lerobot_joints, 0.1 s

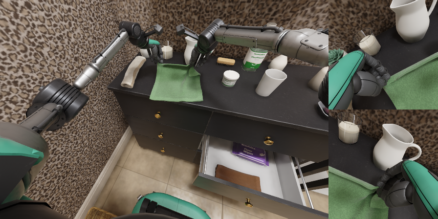R joints 107 -2 -115 47 86 -43 64, 708 82 933, 6 24 -97, 100 -1 5, 0, tips 17 44 122, 23 59 126, 4 56 125, -12 51 122, -28 53 109. L joints 68 35 -39 67 54 -65 20, 707 248 927, 4 -24 -97, -100 1 -4, 0, tips 16 -51 120, 23 -55 125, 3 -55 125, -13 -50 121, -28 -52 110. Torso joints 222. Base. Head 18 42. Camera 144 26 1267, 60 23 -77, 30 -95 -5
{"right_j1.pos": 107.3, "right_j2.pos": -1.9, "right_j3.pos": -115.2, "right_j4.pos": 47.0, "right_j5.pos": 86.0, "right_j6.pos": -43.1, "right_j7.pos": 64.2, "right_grip.pos": 0, "right_thumb_x.pos": 17.4, "right_thumb_y.pos": 44.5, "right_thumb_z.pos": 121.9, "right_index_x.pos": 23.4, "right_index_y.pos": 58.6, "right_index_z.pos": 125.6, "right_middle_x.pos": 4.4, "right_middle_y.pos": 55.8, "right_middle_z.pos": 125.0, "right_ring_x.pos": -12.4, "right_ring_y.pos": 50.7, "right_ring_z.pos": 121.7, "right_little_x.pos": -27.6, "right_little_y.pos": 52.6, "right_little_z.pos": 109.3, "left_j1.pos": 68.5, "left_j2.pos": 34.7, "left_j3.pos": -39.2, "left_j4.pos": 67.1, "left_j5.pos": 54.3, "left_j6.pos": -65.5, "left_j7.pos": 19.5, "left_grip.pos": 0, "left_thumb_x.pos": 15.8, "left_thumb_y.pos": -51.3, "left_thumb_z.pos": 120.1, "left_index_x.pos": 22.6, "left_index_y.pos": -55.3, "left_index_z.pos": 125.5, "left_middle_x.pos": 3.2, "left_middle_y.pos": -54.5, "left_middle_z.pos": 124.7, "left_ring_x.pos": -13.0, "left_ring_y.pos": -50.2, "left_ring_z.pos": 121.2, "left_little_x.pos": -28.0, "left_little_y.pos": -51.7, "left_little_z.pos": 109.6, "t1.pos": 221.5, "forward.pos": 0.0, "left.pos": 0.0, "turn_left.pos": 0.0, "pan.pos": 17.9, "tilt.pos": 42.0}

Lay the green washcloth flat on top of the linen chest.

{"right_j1.pos": 104.8, "right_j2.pos": -2.2, "right_j3.pos": -113.9, "right_j4.pos": 45.8, "right_j5.pos": 81.0, "right_j6.pos": -42.0, "right_j7.pos": 65.5, "right_grip.pos": 0, "right_thumb_x.pos": 18.7, "right_thumb_y.pos": 66.7, "right_thumb_z.pos": 110.6, "right_index_x.pos": 19.6, "right_index_y.pos": 41.3, "right_index_z.pos": 118.7, "right_middle_x.pos": 4.8, "right_middle_y.pos": 47.8, "right_middle_z.pos": 121.0, "right_ring_x.pos": -12.4, "right_ring_y.pos": 50.6, "right_ring_z.pos": 121.7, "right_little_x.pos": -27.6, "right_little_y.pos": 52.6, "right_little_z.pos": 109.3, "left_j1.pos": 69.3, "left_j2.pos": 32.5, "left_j3.pos": -39.9, "left_j4.pos": 62.4, "left_j5.pos": 53.2, "left_j6.pos": -63.1, "left_j7.pos": 17.9, "left_grip.pos": 0, "left_thumb_x.pos": 19.0, "left_thumb_y.pos": -68.3, "left_thumb_z.pos": 111.1, "left_index_x.pos": 19.7, "left_index_y.pos": -39.1, "left_index_z.pos": 118.5, "left_middle_x.pos": 4.1, "left_middle_y.pos": -47.9, "left_middle_z.pos": 121.7, "left_ring_x.pos": -13.0, "left_ring_y.pos": -50.0, "left_ring_z.pos": 121.1, "left_little_x.pos": -28.0, "left_little_y.pos": -51.7, "left_little_z.pos": 109.6, "t1.pos": 221.4, "forward.pos": 0.0, "left.pos": 0.0, "turn_left.pos": 0.0, "pan.pos": 17.9, "tilt.pos": 41.9}
